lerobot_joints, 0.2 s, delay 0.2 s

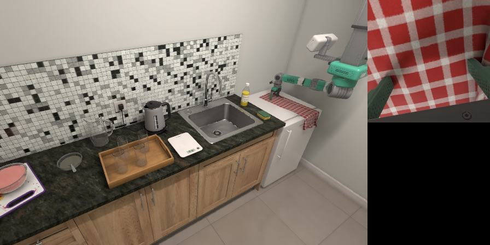R joints 48 72 -85 61 71 -86 6, 594 -186 864, -1 0 -100, 12 -99 0, 110. Torso joints 160. Base. Camera -566 1566 1837, 72 -41 -57, -50 -87 -1
{"j1.pos": 47.9, "j2.pos": 71.7, "j3.pos": -84.6, "j4.pos": 60.9, "j5.pos": 71.4, "j6.pos": -86.5, "j7.pos": 5.7, "grip.pos": 100, "t1.pos": 160.1, "forward.pos": 0.0, "left.pos": 0.0, "turn_left.pos": 0.0}

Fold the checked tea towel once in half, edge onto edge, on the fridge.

{"j1.pos": 38.8, "j2.pos": 72.0, "j3.pos": -83.3, "j4.pos": 53.6, "j5.pos": 71.5, "j6.pos": -84.8, "j7.pos": -3.4, "grip.pos": 100, "t1.pos": 159.9, "forward.pos": 0.0, "left.pos": 0.0, "turn_left.pos": 0.0}
